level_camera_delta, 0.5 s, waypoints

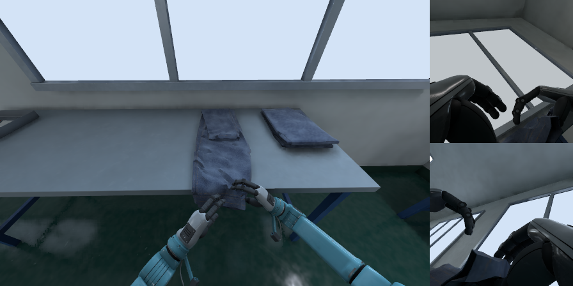R 76 476 290, -91 21 37, -19 -98 9, 31, tips 15 24 125, 21 70 125, 4 70 125. L 10 470 221, 62 38 68, -24 92 -30, 56, tips 15 -11 124, 21 -82 125, 4 -82 126. Base. Head 0 40. Camera 490, 0 64 77, 100 0 0

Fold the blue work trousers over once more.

R500500500500500500499t500500499i500500500m500500500 L524518477516476490496t500498500i500502500m500502500 B500500500
